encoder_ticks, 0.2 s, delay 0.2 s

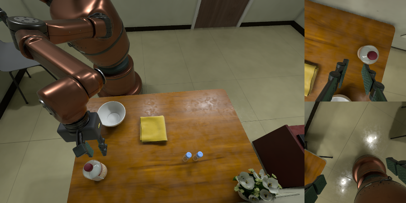R joints 152 39 -91 74 -45 100 -112, 504 80 391, 0 0 -100, 0 -100 0, 138. L joints 128 37 102 83 75 84 132, 607 712 213, 14 13 -98, 71 -71 0, 36. Torso joints 124. Camera 586 941 739, -43 -33 -84, -63 77 1
3782,2494,1015,2890,1536,3185,773,138,3509,2471,3203,2995,2900,3000,3549,36,124

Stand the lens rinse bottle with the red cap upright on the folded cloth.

3781,2494,1015,2890,1536,3185,773,138,3480,2468,3218,2898,2916,3014,3643,64,124
